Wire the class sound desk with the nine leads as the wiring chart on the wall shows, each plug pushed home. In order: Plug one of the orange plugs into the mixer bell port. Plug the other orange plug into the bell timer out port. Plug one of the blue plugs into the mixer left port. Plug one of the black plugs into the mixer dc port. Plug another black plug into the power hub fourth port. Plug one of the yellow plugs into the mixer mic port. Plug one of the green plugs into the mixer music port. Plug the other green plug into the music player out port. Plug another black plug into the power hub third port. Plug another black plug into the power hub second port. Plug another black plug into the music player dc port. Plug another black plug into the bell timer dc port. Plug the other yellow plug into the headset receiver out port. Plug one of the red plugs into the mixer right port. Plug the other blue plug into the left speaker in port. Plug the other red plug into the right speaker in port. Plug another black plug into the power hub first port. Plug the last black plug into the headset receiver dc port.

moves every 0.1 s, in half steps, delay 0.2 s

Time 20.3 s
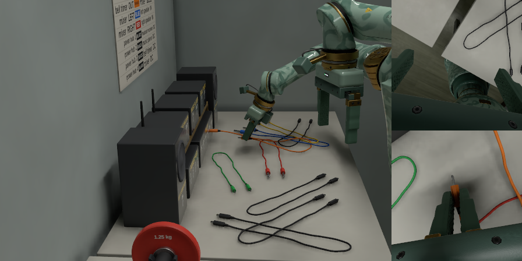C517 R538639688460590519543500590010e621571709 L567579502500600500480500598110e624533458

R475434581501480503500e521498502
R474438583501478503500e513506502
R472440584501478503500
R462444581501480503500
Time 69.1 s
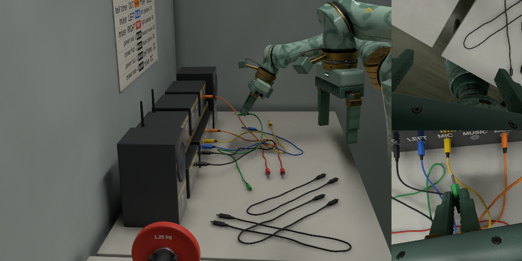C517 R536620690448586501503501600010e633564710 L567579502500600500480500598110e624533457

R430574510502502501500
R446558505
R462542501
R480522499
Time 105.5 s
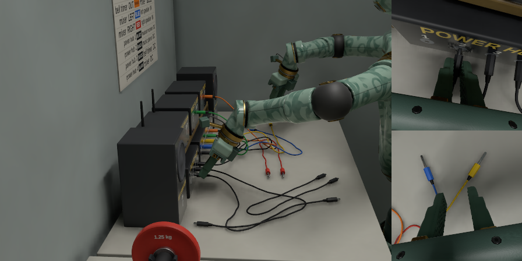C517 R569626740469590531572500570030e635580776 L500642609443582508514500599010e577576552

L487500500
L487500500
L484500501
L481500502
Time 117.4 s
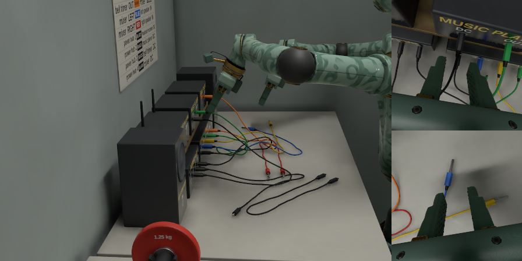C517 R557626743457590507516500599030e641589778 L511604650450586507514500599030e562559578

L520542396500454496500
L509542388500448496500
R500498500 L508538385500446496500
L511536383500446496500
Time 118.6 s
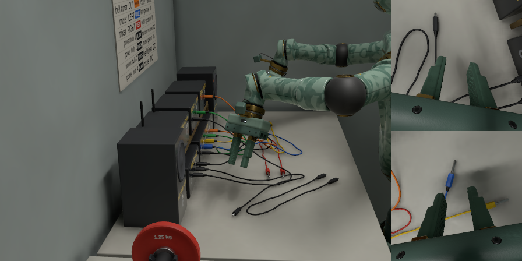C517 R557626743456590506514500599030e641590778 L524629584472589465422500562030e584572546

L504538460500494500500
L503518481
L503504495
L502500501
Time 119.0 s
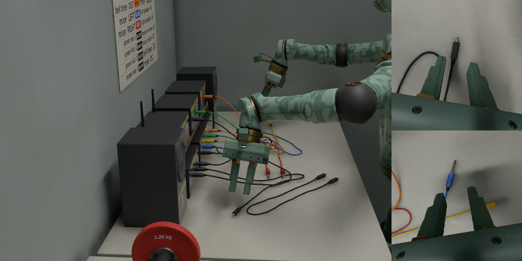C517 R557626743456590506514500599030e641590778 L524640570478590462413500550030e588575543

hold
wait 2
R502500501
R504500500
hold
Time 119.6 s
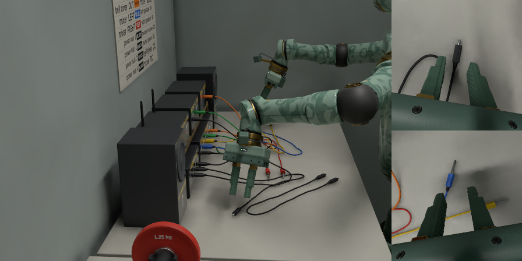C517 R557626743456590506514500599030e641590778 L524641569478590462413500550030e588575542

hold
hold
L497510496500498500503
L493522492
L491528487500498500495
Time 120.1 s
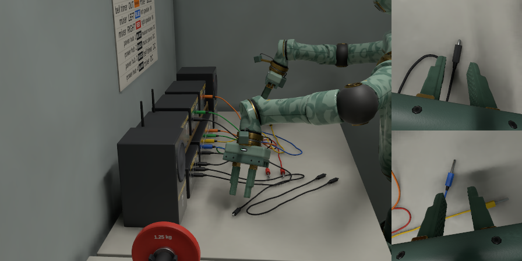C517 R557626743456590506514500599030e641590778 L524641569478590462414500550030e588575542

L494532486499496502500
L496528489
L496522494500500500500
L497510496
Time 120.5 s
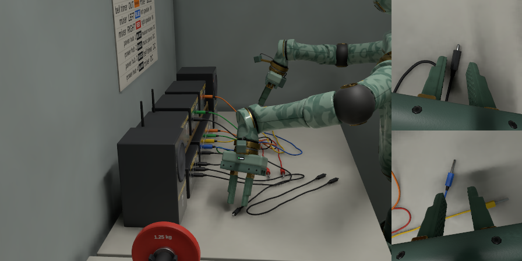C517 R557626743456590506514500599030e641590778 L522647567479590461412500548028e587576543

L499504497500500500472
hold
hold
hold
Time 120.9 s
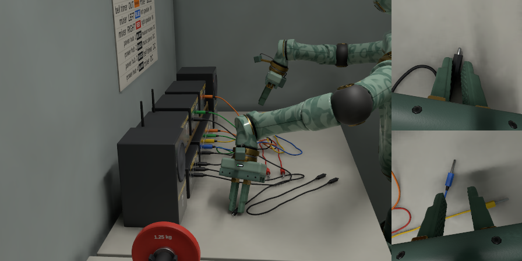C517 R557626743456590506514500599030e641590778 L521651566479590461412500548010e586576544

L502496501
L504476506
L505452513500502500500
L508432533500508500500
L510422556500512500500
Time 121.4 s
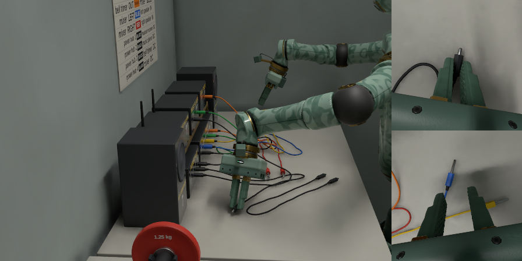C517 R557626743456590506514500599030e641590778 L522647567479590461412500548011e586576544

L512428580500518500500
L510438597498524499500e465474525
L510444606498528499500e457470537
L510450610500528500500e454466544
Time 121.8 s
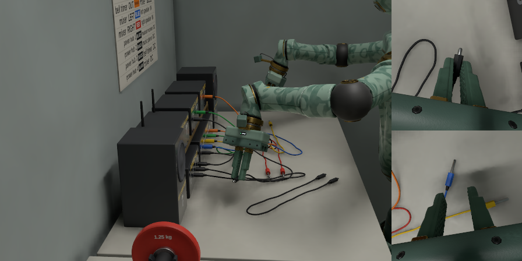C517 R557626743456590506514500599030e641590778 L524632581474590464419499558011e586574544

L512462611501528498500
L510468614501530498500
L507478615500530500500
L508484618500532500500
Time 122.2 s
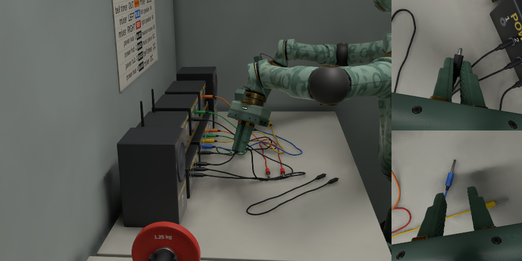C517 R557626743456590506514500599030e641589778 L526622605467589470433500574011e575567554

L507488617502532501500
L507488620502532501500
L507488620500532500500
L507486620502530501500
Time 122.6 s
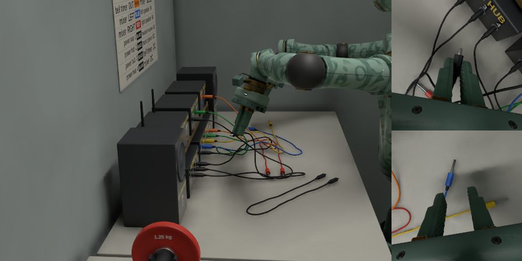C517 R557626743456590506514500599030e641589778 L527618631461589478452500588011e565561570

L507488620502530501500
L508488623502532501500
L507486620502532501500
L505484621502532501500
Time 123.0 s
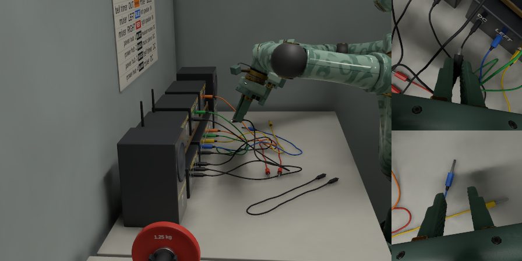C517 R557626743456590506514500599030e641589778 L529616657457589487474501597011e558558590

L503482620502532501500
L501482619502532501500
L495486618502530501500
L481490611502528501500
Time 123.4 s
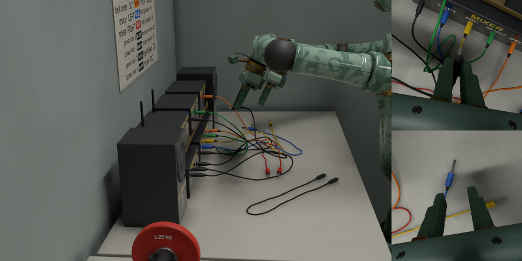C517 R557626743456590506514500599030e641589778 L530612684455589498498501600011e556558610

L446500573502518501500
L415510532
L417512510
L438508503503500504500
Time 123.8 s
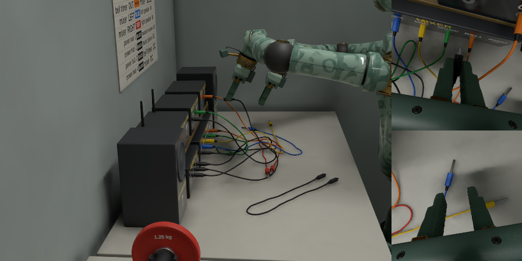C517 R558626743456590506514500599030e641589778 L522611703456590505514501599011e558562628

R502498501 L466502501
L487500498
hold
hold
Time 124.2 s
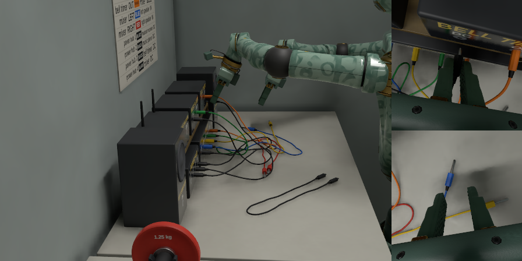C517 R557626743456590506514500599030e641589778 L511613705455589506514500599011e559567632

hold
hold
hold
hold
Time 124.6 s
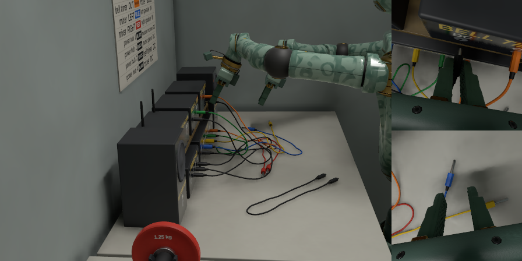C517 R557626743456590506514500599030e641589778 L511613704455589506514500599011e559567632

hold
hold
hold
hold
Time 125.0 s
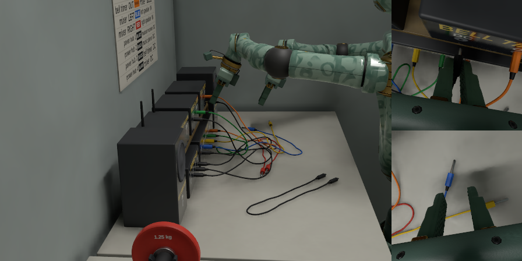C517 R557626743456590506514500599030e641589778 L511613704455589506514500599011e559567632

hold
hold
hold
L500498500
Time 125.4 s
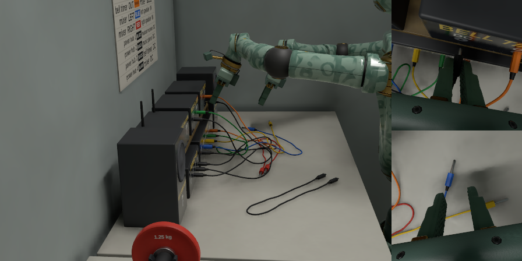C517 R557626743456590506514500599030e641589778 L511613704455589506514500599011e559567632

L496498498
L492498498
L490498497
L491498500
L491498500
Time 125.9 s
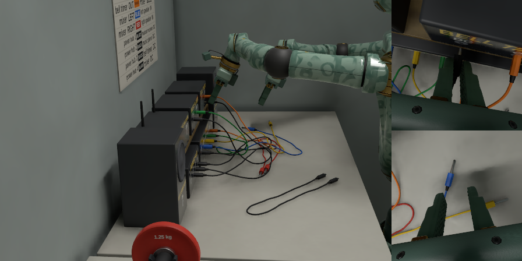C517 R557626743456590506514500599030e641589778 L510613704455589506514500599011e559567633

L491498500
L491496500
L489496499
L488496501
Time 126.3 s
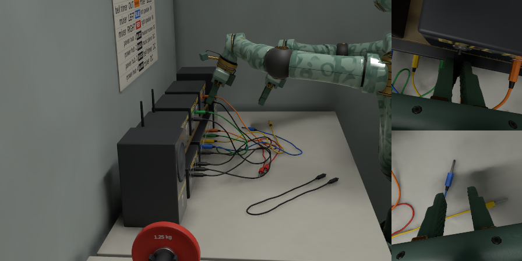C517 R557626743456590506514500599030e641589778 L508613704455589506514500599011e559568634

L486496502
L484496501
L482496500
L487496500
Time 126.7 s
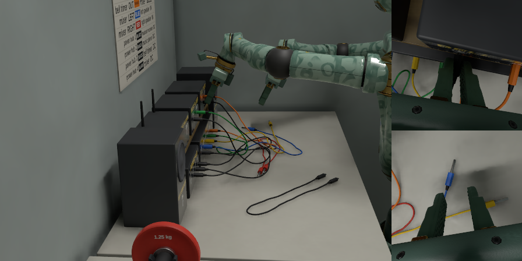C517 R558625743456590506514500599030e641589778 L506613705456590506514500599011e560568635

hold
hold
R497484510501500498500 L494498499
R497464523500500496500 L498498499500500504519
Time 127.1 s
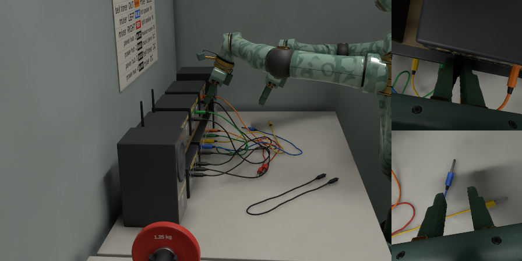C517 R558625743456590506514500599030e641589778 L506613705457590506514500599011e560568636

R497444534499500493500
R496430540498498490500 L504496500
R495418547498498490500 L517480497502500501500
R497412550498500490500 L530464493
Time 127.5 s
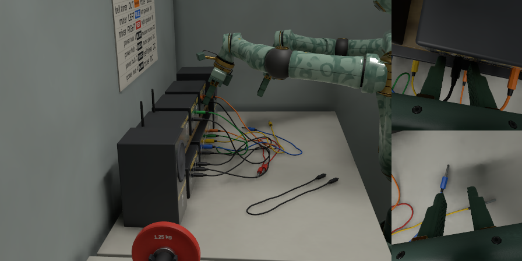C517 R557617748460591506514500599030e641585779 L505613705455589506514501599030e560568636

R497410550499500488500 L554454491
R495410551499500488500 L575452493500502500500
R494414548500500491500 L591476501500510500500
R496424545500500491500 L598506515498522499500
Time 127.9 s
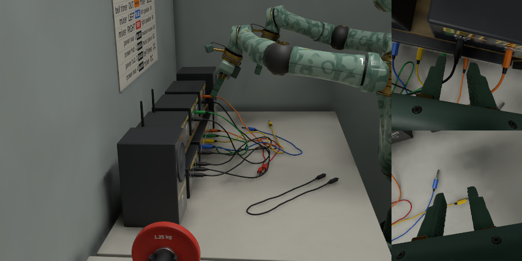C517 R556597760468595504513500599030e639572778 L514605703455589507514500599030e559564631

R496440536501500494500 L587528536499540497500
R499460524502502496500 L573540556499554497500
R501480512501502498500 L561546566499562497500
R501492503 L556546568499562497500
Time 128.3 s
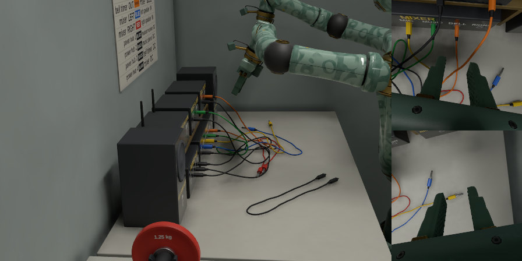C517 R555583769473596503513500599030e635561774 L533607709457589517536500593030e558562627

R500498500 L552544566500562500500e505544525
L552544566500562500500
L553544564500562500500
L553546564501562498500
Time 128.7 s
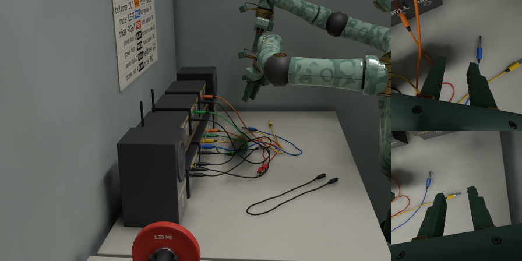C517 R555581770474596504514500599030e634559772 L545618724470590533575501567030e559572632

L552546562501562498500
L556550563502560501500
L555554561502552501500
L552554553500542500500
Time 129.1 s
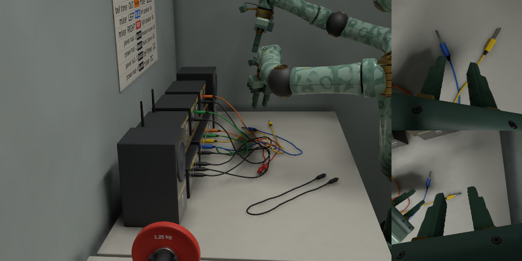C517 R555581769474596504514500599030e634559772 L556628738489590542597500526030e562583641

L543548539500526500500
L530536526502510501500
L516520512
hold
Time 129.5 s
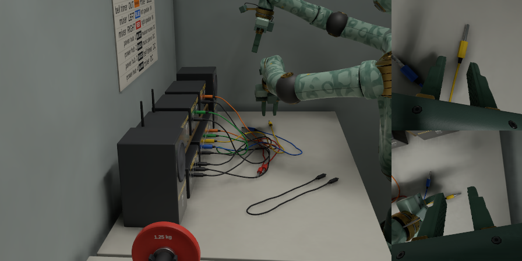C517 R555581770474596504514500599030e634559772 L566639748500590543600500500030e570591651

hold
hold
L502512505
L503526513
L503532517
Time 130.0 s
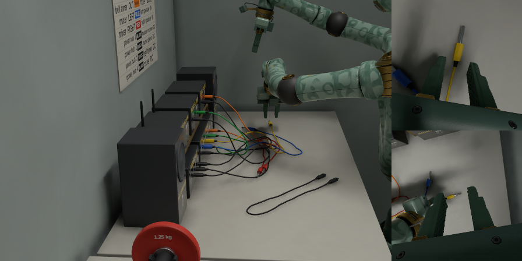C517 R555581770474596504514500599030e634559772 L568641749500590544600500499030e571592652

L500532518500500500500
L502528514
L504520511
L502510505
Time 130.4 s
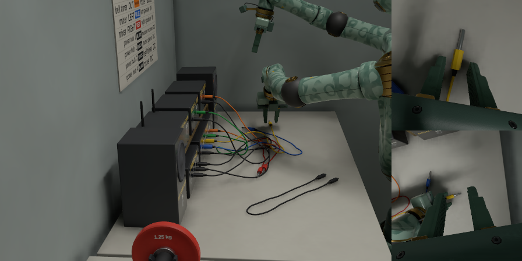C517 R555581770474596504514500599030e634559772 L568648752500590544600500499030e575595656

L502504501500500500470
hold
hold
hold
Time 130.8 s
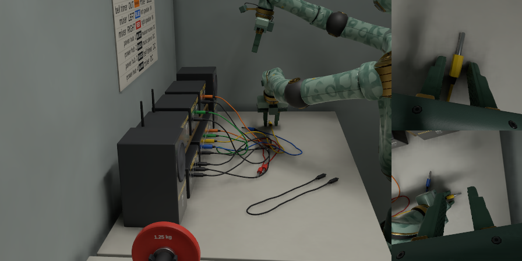C517 R555581770474596504514500599030e634559772 L568651754500590544600500499029e578596658

L501496498
L500478496
L499454488
L494434468500494500500
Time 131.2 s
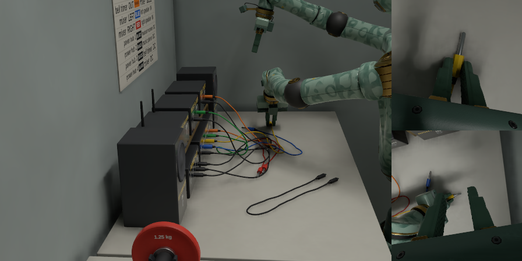C517 R555581770474596504514500599030e634559772 L568650754501590544600500499012e577596658

L485424445500486500500e445460444
L474430422500478500500
L468444408498474499500
L467452401498470499500
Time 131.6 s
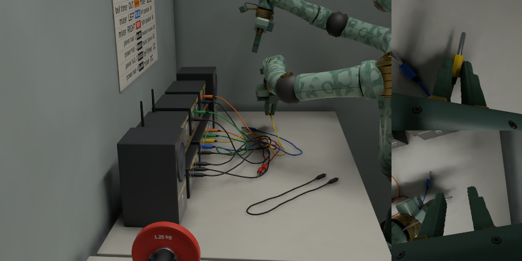C517 R555581770474596504514500599030e634559773 L566636745496589545600501507012e569591650

L468458399498468499500
L467466396498468499500
L466472394498468499500
L461478389498466499500
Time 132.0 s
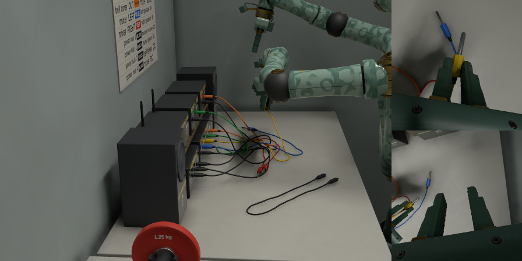C517 R555581770474596504514500599030e634559773 L558626724486589543596501530012e559584631

L462484387498466499500
L461488389498466499500
L459488388498466499500
L462490387498466499500
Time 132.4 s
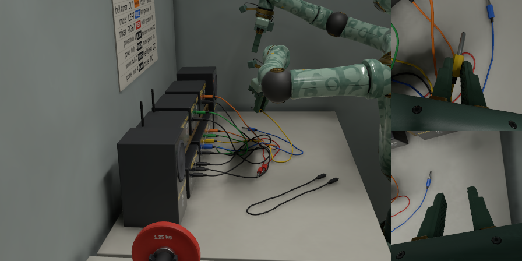C517 R555581769474596504514500599030e634559772 L550622700476589538585500552012e554579610

L465488387498466499500
L465488387498466499500
L464488388498466499500
L464488388498466499500
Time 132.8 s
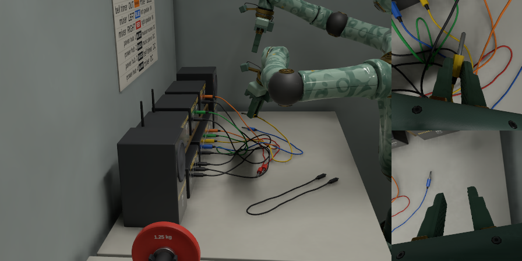C517 R555581769474596504514500599030e634559773 L542619676468590531569500572012e556575589

L466486389498466499500
L464484388500466500500
L463482390500466500500
L462480387498464499500
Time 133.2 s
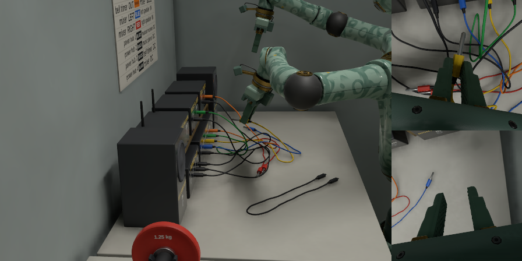C517 R555581769474596504514500599030e634559773 L534616652462590522549500587012e564573570

L462480387498466499500
L459482390497466501500
L452488403499470502500
L431498446500482500500
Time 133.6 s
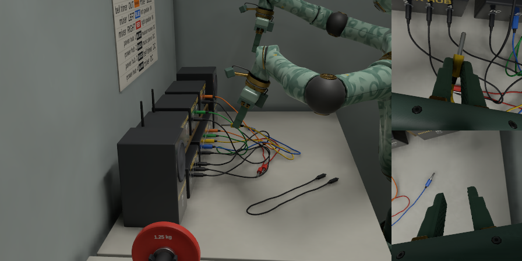C517 R555581769474596504514500599030e634559773 L525613627458590511525500597012e574572555

L416508489
L424510509
L446506509
L473500505
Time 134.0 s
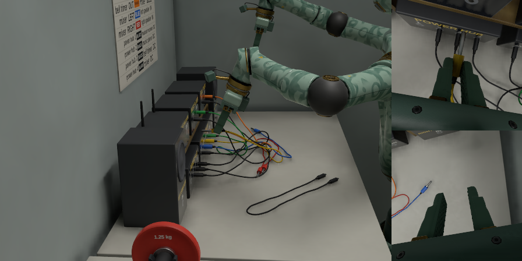C517 R555581770474596504514500599030e634559773 L510613618458590506514500599012e575573554

hold
hold
hold
hold
hold
